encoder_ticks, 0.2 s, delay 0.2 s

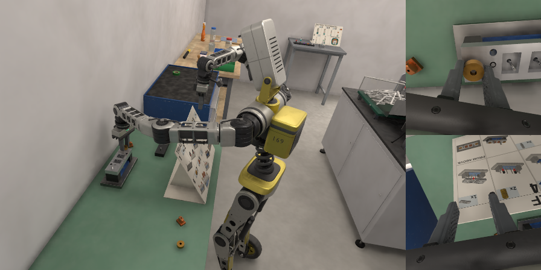R joints 120 15 -98 99 -61 86 -124, 365 4 302, 0 0 -100, -42 91 0, 44. L joints 81 31 -85 45 -96 85 -158, 596 314 103, 1 0 -100, -14 99 0, 27. Torso joints 484. Base. Camera -248 1038 910, 41 -73 -55, -83 -54 9
3417,2213,930,3174,1354,3022,639,44,2970,2406,1085,2559,956,3013,246,27,484,0,0,2048

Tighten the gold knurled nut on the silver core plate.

3417,2213,930,3175,1354,3022,639,44,2970,2406,1085,2559,956,3013,246,38,484,0,0,2048
